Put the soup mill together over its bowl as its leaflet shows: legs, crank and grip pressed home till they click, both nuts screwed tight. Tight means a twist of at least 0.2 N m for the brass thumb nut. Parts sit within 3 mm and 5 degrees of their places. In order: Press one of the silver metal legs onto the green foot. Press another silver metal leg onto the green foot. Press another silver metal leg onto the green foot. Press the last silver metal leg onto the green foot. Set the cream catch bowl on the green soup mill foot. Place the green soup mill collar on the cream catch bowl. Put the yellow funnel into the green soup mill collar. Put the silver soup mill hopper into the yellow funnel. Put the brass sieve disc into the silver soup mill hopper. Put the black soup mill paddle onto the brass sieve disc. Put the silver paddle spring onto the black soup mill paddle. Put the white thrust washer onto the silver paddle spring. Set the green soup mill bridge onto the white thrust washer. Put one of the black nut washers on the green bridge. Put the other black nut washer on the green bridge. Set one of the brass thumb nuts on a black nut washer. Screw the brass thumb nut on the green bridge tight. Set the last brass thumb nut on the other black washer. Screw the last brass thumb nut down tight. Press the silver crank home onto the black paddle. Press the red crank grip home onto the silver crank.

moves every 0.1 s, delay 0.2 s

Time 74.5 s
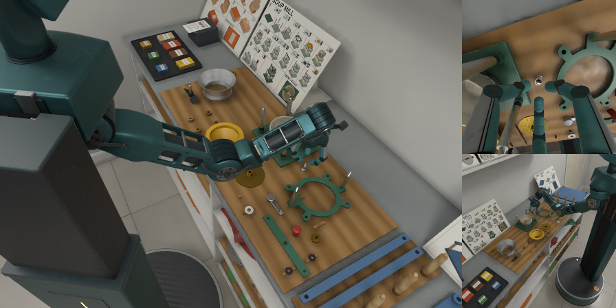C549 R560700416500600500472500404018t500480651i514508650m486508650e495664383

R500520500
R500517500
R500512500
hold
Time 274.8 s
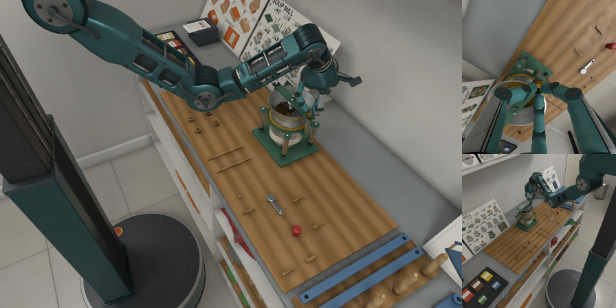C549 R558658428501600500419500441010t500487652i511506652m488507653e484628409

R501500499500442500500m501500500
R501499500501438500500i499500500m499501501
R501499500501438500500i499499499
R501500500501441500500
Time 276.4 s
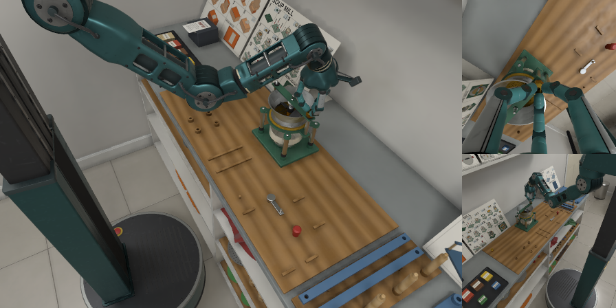C549 R558658428500600499419500441010t500487653i512507653m489506652e484628409

R500500499500443500500
R500500499500439500500t500501500
R501500499501439500500m500500499
R502500500501440500500m502499498
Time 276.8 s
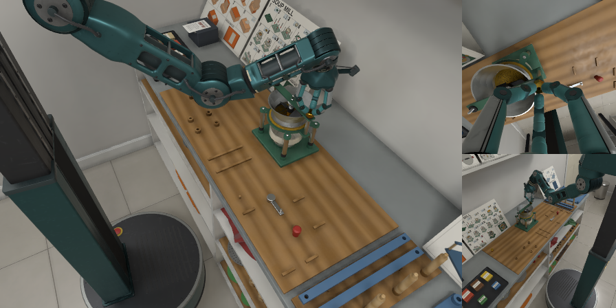C549 R558658428501600499479499402013t500486652i512507653m486508654e491620406

R501503501501459500500
R499506501
R499506500500516500500m501499500
R500507500500542501500t500499500
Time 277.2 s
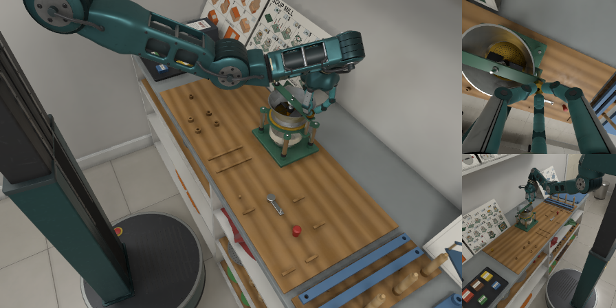C549 R558659428501600501537500407011t500487652i512507653m487507652e499607406

R500506500500557501500
R500506500500562500500
R500506501500563500500
R500506501500562500500
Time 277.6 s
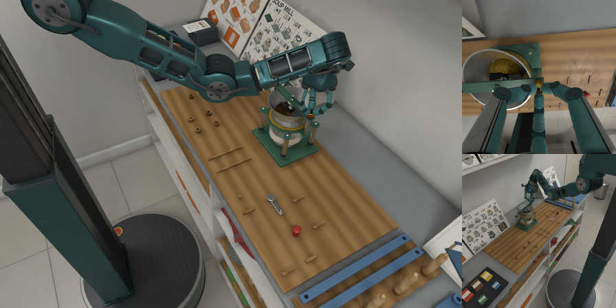C549 R558659428500600500468500405011t500487652i512507652m488507652e490621406

R501503501500545499500m501499500
R501499501500521499500i499500500
R501498501500488499500
R501498500500460500500
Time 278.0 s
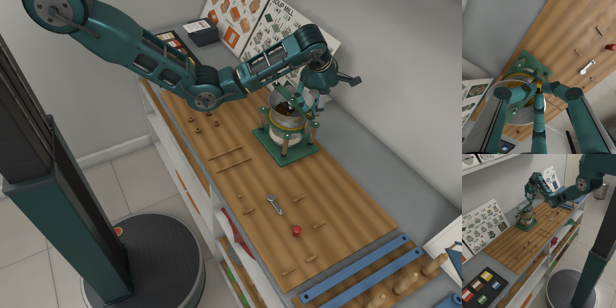C549 R558659428500600499420500440011t500486652i512507653m489507653e484628409

R501499499500444500500
R501499499501439500500
R501499500501438500500
R501500501501439500500
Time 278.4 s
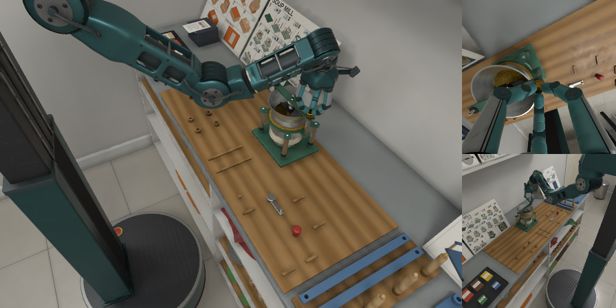C549 R558658428500600499477499403010t500486652i512507653m488507653e491620406

R501502501501456500500m500500499
R500506501m500500499
R500507501500513500500
R500506500500540500500m501499500
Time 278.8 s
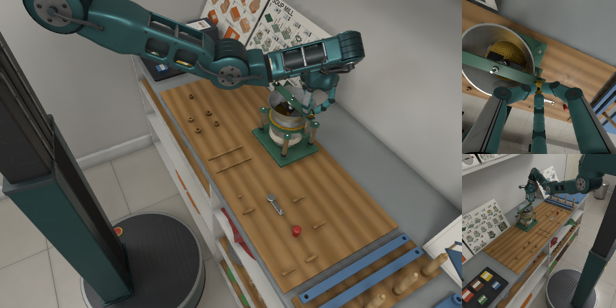C549 R558659428501600500536500407011t500487652i512507652m487507652e499607406

R500506500500556500500
R500506500500562500500m502499500
R500506501500563500500
R500506501500563500500t500500501
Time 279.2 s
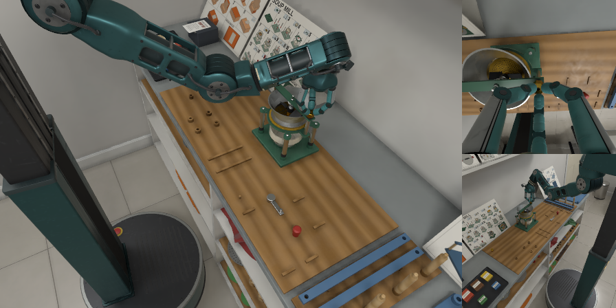C549 R558659428501600500459500409011t500486652i512507652m488507652e490621406

R501503501501547500500m502499500
R501500501501523499500
R501498501500492499500
R501499500499462500500
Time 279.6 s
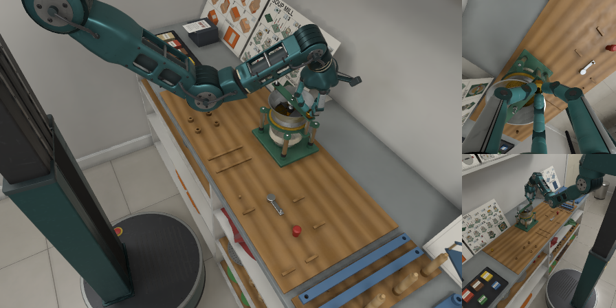C549 R558659428500600500420500440011t500487653i512507653m488507653e484628409

R501499499500444500500m502499499
R501499500501439500500t500500499
R501499500501439499500
R502499500501439500500
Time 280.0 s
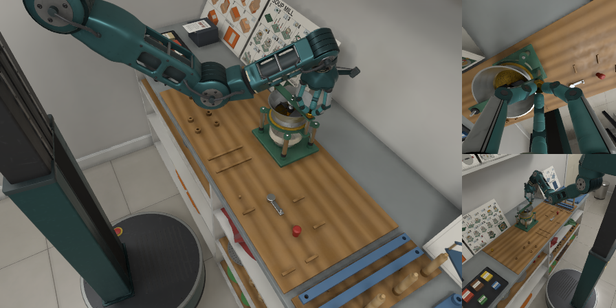C549 R558659428500600499475499403011t500487653i512507653m488507653e491620406

R501499501501454500500
R500499501501478500500
Rm499500500
hold
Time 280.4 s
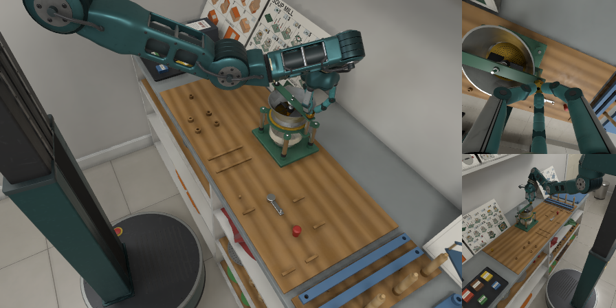C549 R558658428501600501538501407009t500487652i511507653m490506652e499607406

hold
hold
R500505500
R500508500500504500500
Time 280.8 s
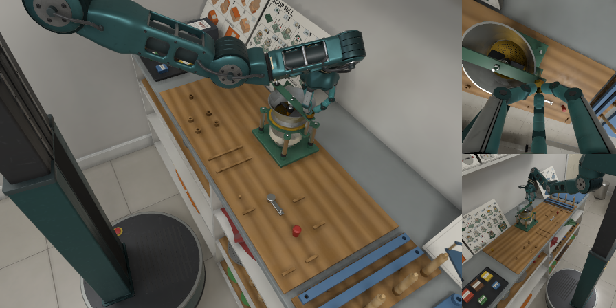C549 R558658428501600501538501407010t500487652i511507652m489507652e499607406

R500508500500523500500
R501507501500545500500
R500507501500558501500t500501500m498501502
R500507502500562500500
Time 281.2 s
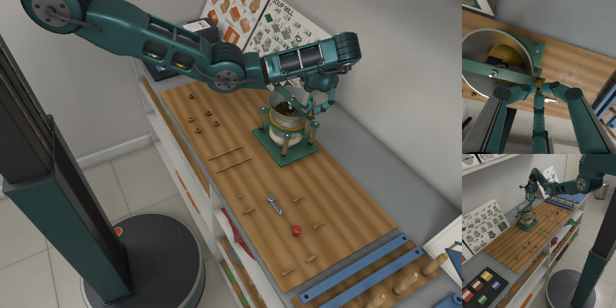C549 R558659428501600500507500400010t500486652i512507653m490506651e495615406

R501507502500562500500
R501506501500559500500m497502503
R501503501500540499500t500501500
R502499501500514499500
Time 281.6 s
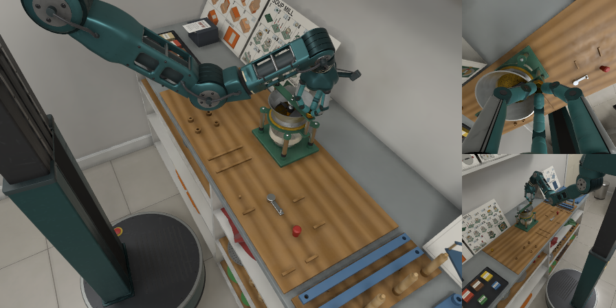C549 R558659428500600500428500431009t500486653i511507652m490506651e485627408

R502499501500482500500
R501500501500455500500m497502502
R500500499500441500500
R500500499500438500500
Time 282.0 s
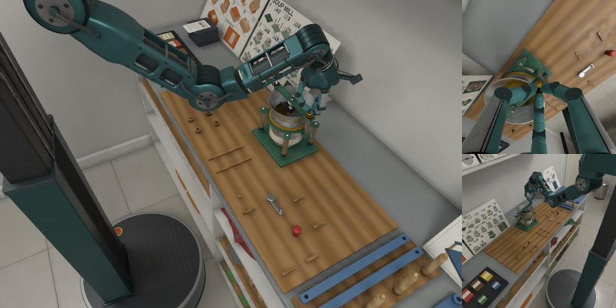C549 R558658428500600500441500419010t500487652i511507652m488507653e487625408

R500501499501438500500
R501501500501441500500m499500500
R500503501501461500500m501499499
R500506501501487500500m502499498
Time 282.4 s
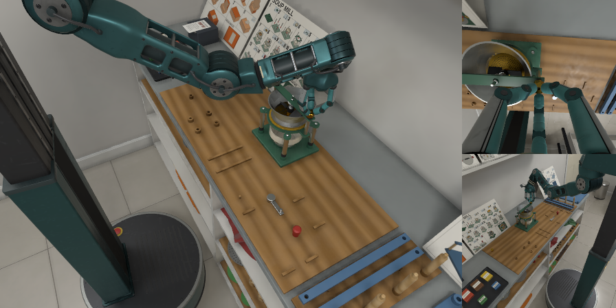C549 R558659428501600500533500405011t500487653i511507652m487508654e497611406

R500506500500519500500
R500506500499544501500t500499500
R500506500500558501500m503498499
R500506500500562500500
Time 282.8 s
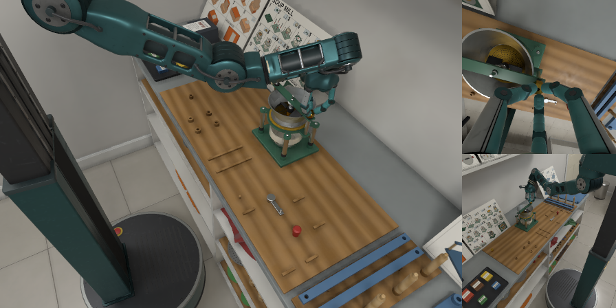C549 R558659428501600500499500400011t500487652i512507652m487508653e495614406

R500506501500563500500m503498499
R500506501500562500500
R501502502500543499500m503498499
R502499501500519499500t500500501
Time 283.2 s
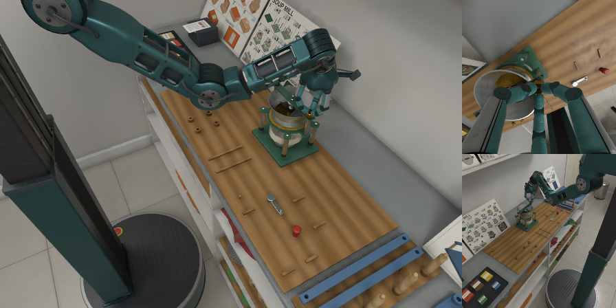C549 R558659428500600500429500430011t500486652i511507652m488507652e485627408

R502498500
R502498500
hold
hold
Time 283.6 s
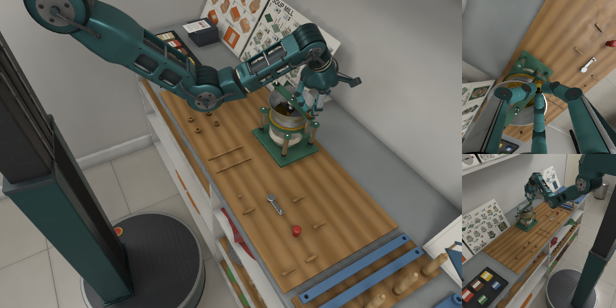C549 R558659428500600500419500442011t500486653i511507652m488507653e484628409

R501499500500476500500t500496499i504502500m500500498
R501500500500451500500t500491499i508505500m494504498
R501500499500439500500t500490500i510506500m490506499
R501500499501438500500i507504500m491505501
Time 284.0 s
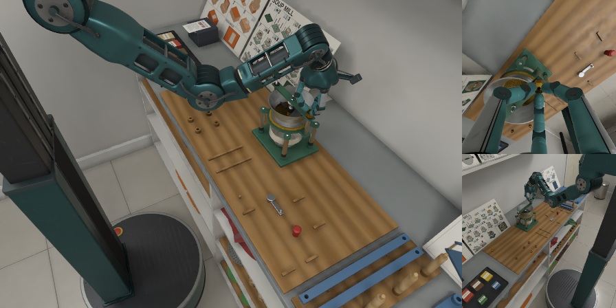C549 R558658428500600499442499418016t500482652i515508652m487507651e487625407

R500499500501439500500
R500500501501443500500
R500504501501463501500
R500509501501486501500
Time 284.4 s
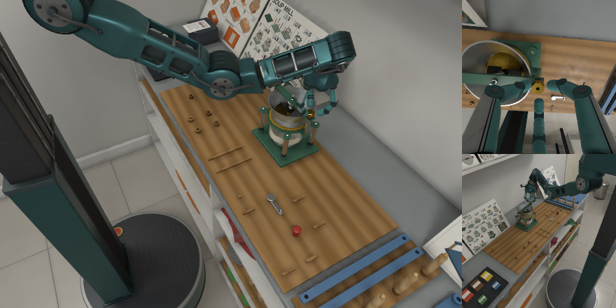C549 R558659428501600500533500406033t500476653i521512652m479512652e497611406

R499511500500498500500
R500508499
R500504500
hold
